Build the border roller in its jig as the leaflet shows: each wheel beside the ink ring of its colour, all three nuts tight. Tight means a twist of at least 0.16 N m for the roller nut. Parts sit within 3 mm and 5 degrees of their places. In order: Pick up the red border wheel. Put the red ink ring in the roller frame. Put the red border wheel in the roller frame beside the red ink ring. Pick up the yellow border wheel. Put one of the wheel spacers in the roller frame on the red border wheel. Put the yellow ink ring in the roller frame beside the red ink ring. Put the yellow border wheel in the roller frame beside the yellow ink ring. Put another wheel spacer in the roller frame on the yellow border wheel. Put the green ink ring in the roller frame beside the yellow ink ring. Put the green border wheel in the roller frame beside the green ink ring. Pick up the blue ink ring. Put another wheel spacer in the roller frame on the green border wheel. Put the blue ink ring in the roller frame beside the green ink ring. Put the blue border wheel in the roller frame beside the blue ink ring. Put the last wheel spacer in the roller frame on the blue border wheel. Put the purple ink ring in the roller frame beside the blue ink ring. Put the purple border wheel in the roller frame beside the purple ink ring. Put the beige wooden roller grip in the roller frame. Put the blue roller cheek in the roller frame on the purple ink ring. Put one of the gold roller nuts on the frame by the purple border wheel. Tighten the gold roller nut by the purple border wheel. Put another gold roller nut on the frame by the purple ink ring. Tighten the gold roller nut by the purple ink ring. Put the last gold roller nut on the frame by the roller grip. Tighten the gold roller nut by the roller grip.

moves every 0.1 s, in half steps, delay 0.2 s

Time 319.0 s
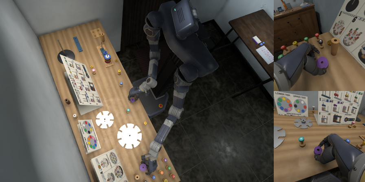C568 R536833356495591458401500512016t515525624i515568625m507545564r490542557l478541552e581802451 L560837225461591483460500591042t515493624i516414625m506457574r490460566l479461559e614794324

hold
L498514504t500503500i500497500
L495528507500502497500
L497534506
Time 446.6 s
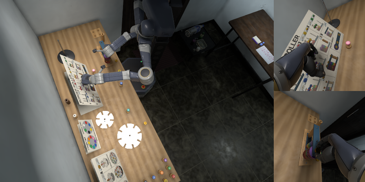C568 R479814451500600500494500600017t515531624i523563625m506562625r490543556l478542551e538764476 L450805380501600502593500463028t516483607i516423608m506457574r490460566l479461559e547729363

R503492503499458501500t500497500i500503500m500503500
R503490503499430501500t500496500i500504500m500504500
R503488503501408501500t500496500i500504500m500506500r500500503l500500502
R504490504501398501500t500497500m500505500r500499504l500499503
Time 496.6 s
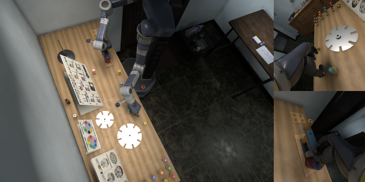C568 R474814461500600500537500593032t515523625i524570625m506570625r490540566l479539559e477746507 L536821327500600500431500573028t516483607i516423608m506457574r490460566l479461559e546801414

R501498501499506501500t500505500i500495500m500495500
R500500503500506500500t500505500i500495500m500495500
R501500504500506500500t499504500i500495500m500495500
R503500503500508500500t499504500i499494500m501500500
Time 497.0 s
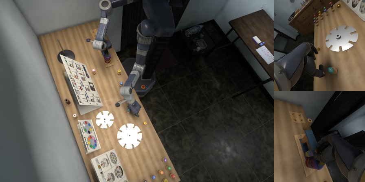C568 R474814461500600500540500592021t516529625i524565626m506565626r490540566l479539559e477746507 L536821327500600500431500573028t516483607i516423608m506457574r490460566l479461559e546801413

R501500501500520500500t500504499i499498499m500498499e500500497
R501498501500538500500t501509497i499496498m500496498r500500498l500500498
R501498501500560500500t502510497m500494498r500500497
R501500501500576500500i499495498l501500497e489514532
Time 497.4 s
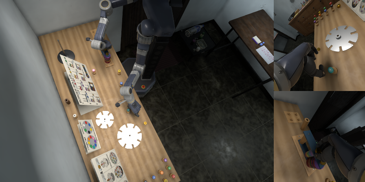C568 R474814461500600500555500583018t515531625i524563626m506564626r490540566l479539559e476747508 L536821327500600500431500573028t516483607i516423608m506457574r490460566l479461559e546801413

R503498503500582500500r500500497
R501498504500582500500i499494499r500500497l501501497
R501498504499584501500i499495499e482522571
R501498504499582501500r500500497l500500498
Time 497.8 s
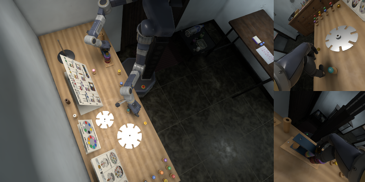C568 R474814461500600500593500537017t515531624i524563625m507563625r490540562l479539556e473751518 L536821327500600500431500573028t516483607i516423608m506457574r490460566l479461559e546801413

R501498504499570499500t502511497i498494498m499494497l500500498
R501498501499554499500t502512496i498493498m499493497r500501497l500500498e496516552
R501498501500530500500t502513496l500501498
Rt502511497i499494498m500494498
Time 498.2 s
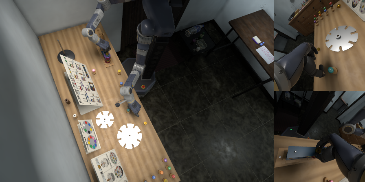C568 R474814462500600500599500484017t515531624i524563625m506563625r491540559l479540553e471756533 L536821327500600500431500573028t516483607i516423608m506457574r490460566l479461559e546801413

Rt501508497i499495498m500495498r499501499l500501499
Rl500501499
Rt501509498r499501499
Ri499495499r500501499
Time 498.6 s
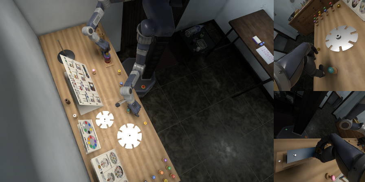C568 R474814462500600500598500480017t516531624i524563625m506563625r490541557l478541552e471756534 L536821327500600500431500573028t516483607i516423608m506457574r490460566l479461559e546801413

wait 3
R501498501500498500500t501507498i499496499m500497499r500501500
R501496501500492500500t500502500i500499500m500499500
R501490501499478501500t500499500i500501500m500501500r500499500
R501484501499462501500t500498500i500502500m500502500r500499500
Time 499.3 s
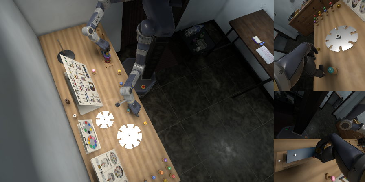C568 R474814462500600500598500482017t516531624i524563626m506563625r490542556l478542551e471756534 L536821327500600500431500573028t516483607i516423608m506457574r490460566l479461559e546801413

R501486501500440500500t500497500i500503500m500503500
R501492501501422501500t500496500i500504500m500504500e509466421
R501496501501414501500t500494500i500505500m500505500r500500503l500500503e514466421
R503498500500412500500t499496500m500503500r500499504l500499503
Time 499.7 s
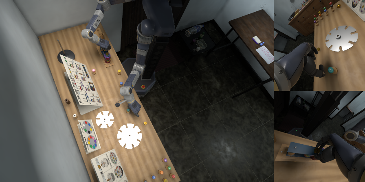C568 R474812461500600500596500527024t516528625i524567626m506567626r490542556l478542551e472750521 L536821327500600500431500573028t516483607i516423608m506457574r490460566l479461559e546801413

R504500502500414500500i499502500r500499507l501498506
R503502503501416501500l500499503e519482455
R503510503501428501500r500500504l500500503
R503516500500446500500m501500500l500500502
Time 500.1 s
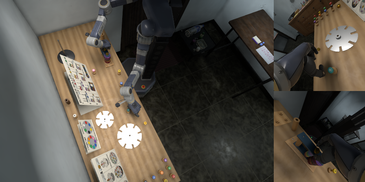C568 R474812461500600500559500581031t515524625i524570626m506570626r490541563l479540556e476746509 L536821327500600500431500573028t516483607i516423608m507457574r490460566l479461559e546801413

R501512501500470500500r500500502
hold
Rl500500501
hold
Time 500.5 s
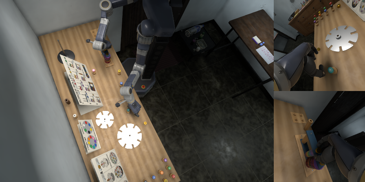C568 R473814461500600500536500593031t515524625i523570626m507570626r490541565l478540558e477746507 L536821327500600500431500573028t516483607i516423608m506457574r490460566l479461559e546801413

hold
R504498502500502500500t500506500i500494500m500494500l501499501
R504498502500504500500
R504498504499506501500t500506500i500493500m500494500
R504498504499506501500t500505500i500493500m500499500
R503500503500506500500t500502500i500498500
